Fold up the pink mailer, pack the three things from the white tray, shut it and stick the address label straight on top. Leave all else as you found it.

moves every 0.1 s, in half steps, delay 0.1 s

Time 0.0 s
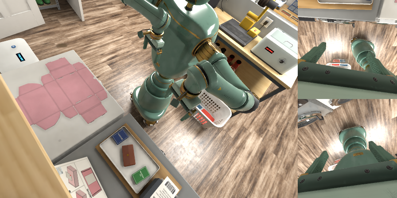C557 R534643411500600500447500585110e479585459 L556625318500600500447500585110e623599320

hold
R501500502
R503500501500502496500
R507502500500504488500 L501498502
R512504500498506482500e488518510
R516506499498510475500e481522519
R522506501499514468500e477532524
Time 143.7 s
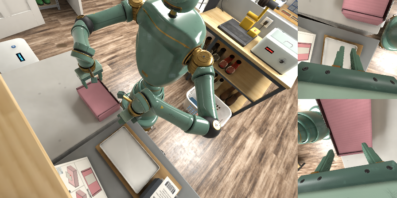C557 R459662363505600505426507433075e442626429 L505661310467594491568531566018e594621299

R453480504494500509500 L598480393465496508500
R485494502498500504500 L599482402471498521500
L603484409474498526500
R501500502 L606486414475498528500
L610490423473500529500
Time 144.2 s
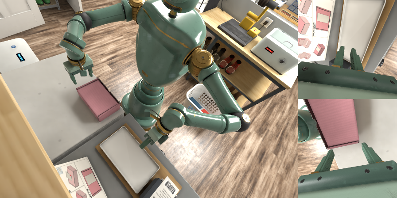C557 R449657364500600500426500433075e439624432 L531657282458582462561557555018e627615308

L614494433472500530500
L617496442470496531500e585440593
L622496449469496534500e573474593
L623496455469496534500e570522595
L615502465473496532500
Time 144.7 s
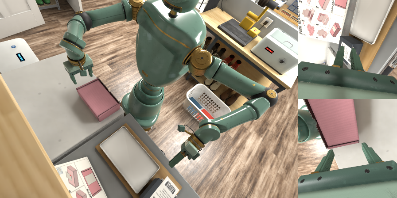C557 R449657364500600500426500433075e439624432 L562655264440555442541583537018e653600332

L569504482484498520500
R500500500 L523504495
L500500500498500501500
hold
hold
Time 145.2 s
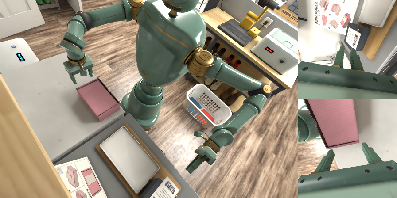C557 R449658364500600500426500433075e440624432 L578655259434537435527593526018e661609344

hold
hold
hold
L500500500
Le498492497
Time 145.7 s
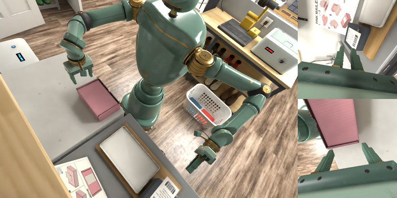C557 R449658364500600500426500433075e440624432 L578655259434537435527593526018e661609344

hold
hold
hold
Le497492495
hold
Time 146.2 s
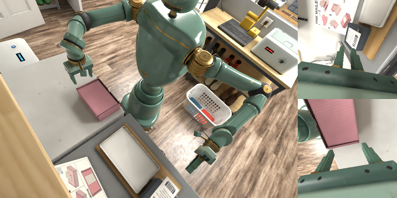C557 R449657364500600500426500433075e439624432 L578655259434537435527593526018e661608344

hold
Le498490497
hold
hold
Le498490497
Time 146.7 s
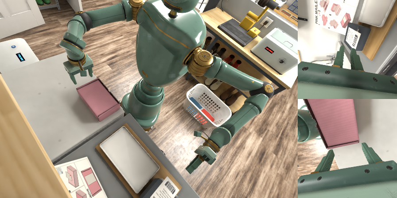C557 R449658364500600500426500433075e439624432 L578655259434537435527593526018e660605343

hold
Le497488495
hold
Le497484495
Le492480491
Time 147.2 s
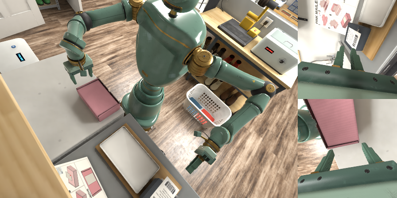C557 R449657364500600500426500433075e440624432 L578655259434537435527593526018e660603342

Le492478491
Le492476491
Le491472489
Le486468485
Le483464485
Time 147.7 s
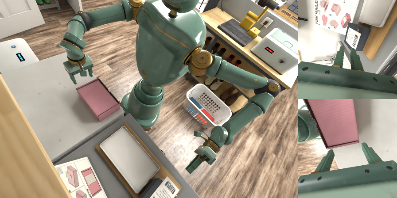C557 R449657364500600500426500433075e439624432 L578655259434537435527593526018e658597339

Le479462482
L497508495498500504500e477474474
L487536482487500513500e472518452
L476564470479502523500e468570435
L471574466476502525500
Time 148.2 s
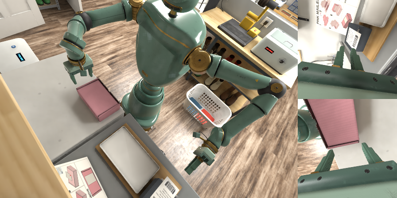C557 R449657364500600500426499433075e439624432 L576658258432532434523595522018e652592332

L468564468478502521500
L470542474485500514500
L471520473493498507500
L470510472497498502500
L472506475497498502500
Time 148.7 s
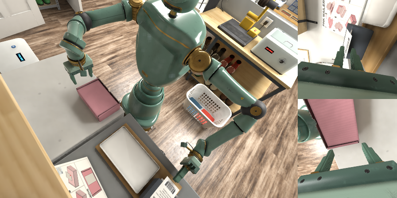C557 R449657364500600500426500433075e439624432 L568672249427510432508599507018e642611318

L484504486
L495500496
hold
hold
hold
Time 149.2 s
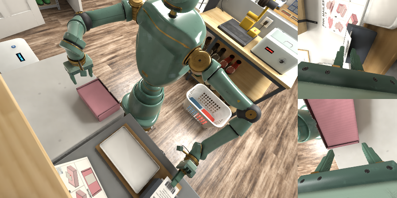C557 R449657364500600500426500433075e439624432 L565673246428508431507600505018e639614316

hold
L503498501
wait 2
L501500502500500500482
hold
L501498502
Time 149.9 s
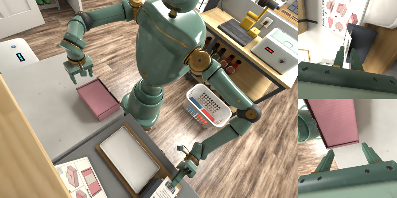C557 R449658364500600500426500433075e439624432 L565673246428508431507600505006e640614316

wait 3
L501502502
hold
hold
L498488501
L497472499502502499500
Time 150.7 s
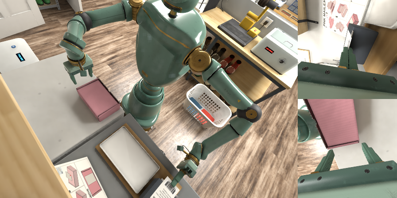C557 R449658364500600500426500433075e439624432 L565673246428508431506600505000e640614316

L496456498
L496452498
L497448495
L497448495
L494446502
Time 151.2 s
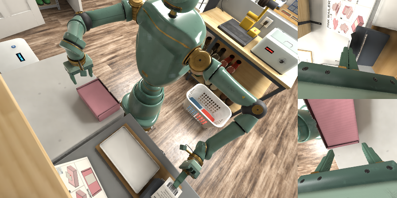C557 R449657364500600500426500433075e439624432 L564662245428509432506600506000e643609319

L480446510502500499500
L446460523504500495500
L410480538506502494500
L392494550507504493500
L389496556508504490500
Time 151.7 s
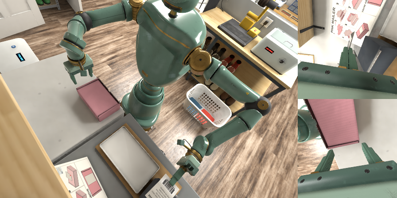C557 R449657364500600500426500433075e439624432 L553651249428512432509599508000e644606320

L395498566506502491500
L402498574506502494500
L409500577
L414500581
L416502588e432548467
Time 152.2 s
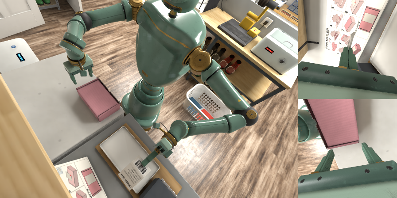C557 R449657364500600500426500433075e439624432 L525651266427520435515598514000e634616312

L418502595
L420500598
L423500599
L428500600
L435504603e392566502
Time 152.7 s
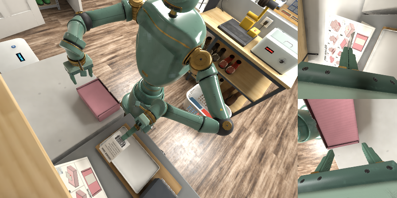C557 R449658364500600500426500433075e440624432 L503651291427520435515598514000e612632305

L441508601e393566514
L444510599e395570529
L451516598e401572541
L454516595500498500500e409566551
L457518593e414560559
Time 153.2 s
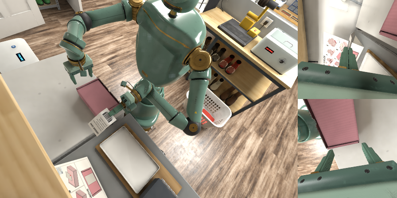C557 R449658364500600500426500433075e439624432 L487654318427521435515598514000e584650309

L460518594e423556565
L464520596e429554571
L467520597500500500500e433548578
L468522599e438540582
L467522594500500500500e446530579
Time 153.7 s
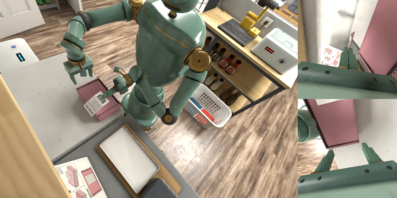C557 R449658364500600500426500433075e439624432 L476659343428521434515598514000e564665328

L480512558
L494504520
hold
hold
hold
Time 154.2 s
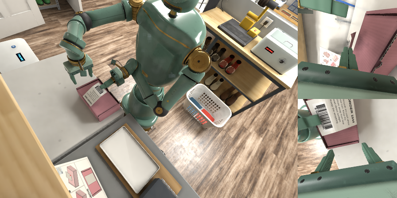C557 R449658364500600500426500433075e439624432 L472663356428521434515598514000e556669338

hold
R503498501
hold
R501498502
hold
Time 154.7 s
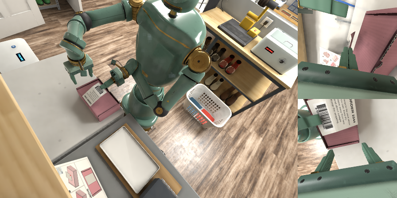C557 R449657364500600500426500433075e439624432 L472662356428521434516598514000e556669338

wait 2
R501500502 L500500500
R501502502e506502501 L500502500e503492501
Re510500501 Le506482501
Re513498501 Le508472502
Re515496502 Le510466501
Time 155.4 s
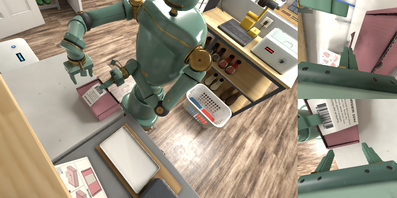C557 R449658364500600500426500433075e440624432 L471663356428521434515598514000e557668338

Re517494504 Le510462501
Re519492504 Le511460502
Re519492504 Le510458505
Re519490504 Le509458504
Re518490503 L501500502e508462505
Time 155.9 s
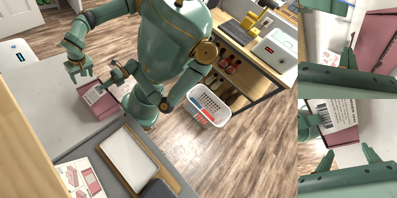C557 R449658364500600500426500433075e445622433 L471663356428520434515598514000e560658339

R500498500e515492502 L501498502e506468506
Re513492501 Le503476505
hold
L500498500
hold
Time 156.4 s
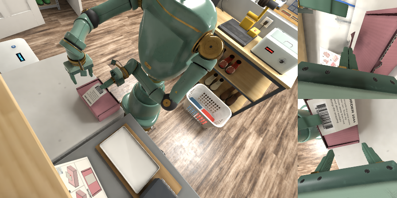C557 R449658364500600500426500433075e449620434 L472663356428521434515598514000e561650340

hold
hold
R513506468500500500460 L509512506
R525516435500500500460 L516528511500498500500
R532520416500500500464 L516536511
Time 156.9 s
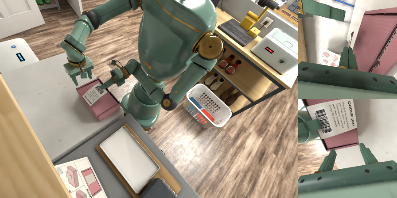C557 R451659360500600500426500433048e450620432 L472665357428521434516598514000e562651340

R531520419 L510532508e506502510
R525524435 L505532508e504500507
R518528453 L504530507e503502505
R510536475 L502522503
R502540489 L499506498
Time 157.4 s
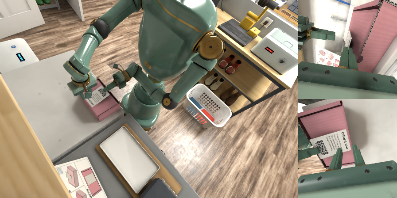C557 R457666343500600501426501433027e464618414 L475673359429521433515598514000e563653343

R500538496 L499500498
R502532499 L497500499
R502528499
R500526500
R498522501
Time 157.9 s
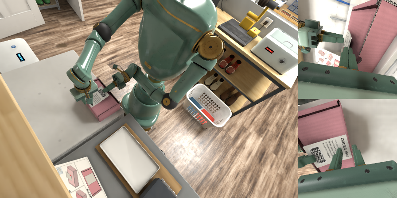C557 R457675342500600500426500433027e467621413 L474674358429521433515598514000e563653343

R501518502
hold
hold
L501496497500500500516
L501494497
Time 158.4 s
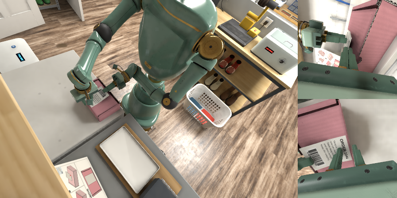C557 R457677342500600500426500433027e468622413 L474674358429521433515598514003e563653343

L501492497
L500492500
L500494500
hold
hold
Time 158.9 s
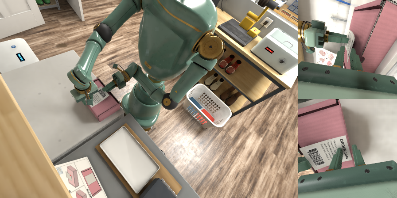C557 R457677342500600500426500433027e468622413 L474672358428521433515598514016e563652342

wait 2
L509500506
L517500515
L521500522498502501500
L524498520
L534496509
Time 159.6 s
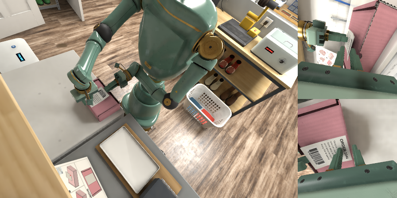C557 R457677342500600500426500433027e468622413 L477672361428520434515598513016e565654344

L547496499
L561492488e544502477
R501504502 L566490482
R506484506 L543494485
R515462512 L515498493
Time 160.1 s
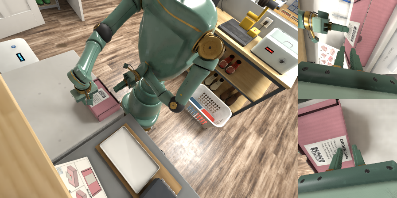C557 R457677342500600500426500433027e468622413 L490671360428520434515598513016e575655340

R533460529
R549478547
R558496554
R553508550
R535522532
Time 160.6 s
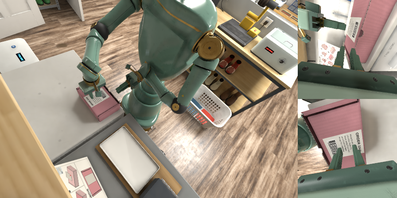C557 R466671350499600499426499433027e462627422 L492671359428520434515598513016e577655339

R517534515
R505530504
R503520501
R501514502
R499512503
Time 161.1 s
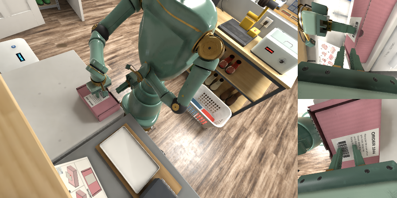C557 R471678355500600500426500433027e462632426 L492671359428520434515598513016e577655339

hold
hold
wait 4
L497500499
hold
hold
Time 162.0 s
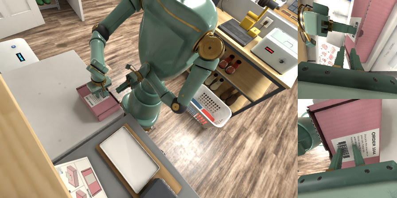C557 R471678355499600499426499433027e462632426 L492671359428520434515598513016e577655339

hold
R499512503498500504500 L520492464500500500529
R499512503494500509500 L541484429
R500510500492500510500 L550480414e558454428
R500510500490500511500 L545482422e554452435
R500510500490500511500 L527490452e535468461
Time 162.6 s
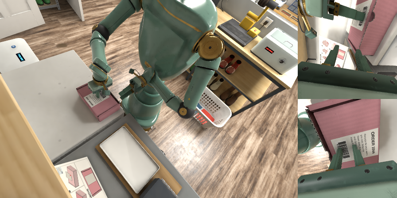C557 R471678355494600495426492433027e462634428 L499668348428520434515598513045e586650329

R500510500490500511500 L510496482
R500510500493500507500
hold
hold
R501486502500500500523
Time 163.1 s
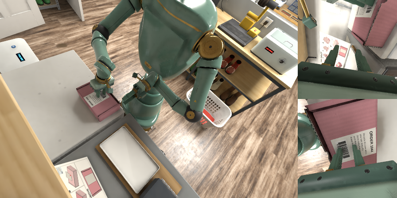C557 R471677354487598488427482434027e461635430 L503666342428520434515598513045e590645324

R499460503
R494444506
R488442515502500499500
R470446531506500494500e467470516
R452450547508500490500e460468530
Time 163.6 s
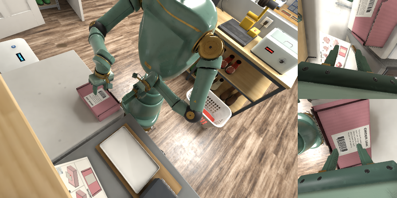C557 R470668356488599488427483434050e457630430 L503666342428520434515598513045e590645324

R445454556510500489500e455462538
R445454556511500488500e456458539
R445456556511500488500e459456540
R446458553511500491500e465458539
R465474534507500493500
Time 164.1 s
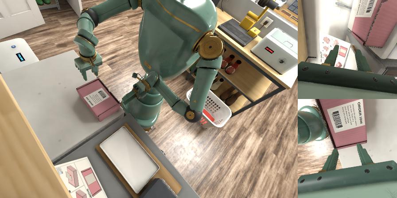C557 R456655369497600496426495433050e446620440 L503667342428520434515598513045e590645324

R485490514
hold
hold
L515476479
L532450456
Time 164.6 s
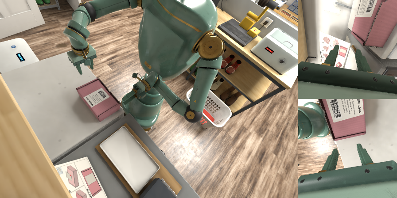C557 R451652374500600500426500432050e444617443 L503667341428520434515598513045e590645324

L542440443502500499500
L540446444
L525466465e531460474
L509486487
hold
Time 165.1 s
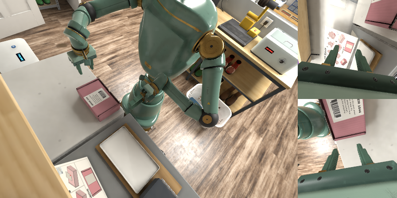C557 R452652374500600500426500433050e444617443 L512654329428521434516598514045e602633315

hold
hold
hold
L501500502
hold
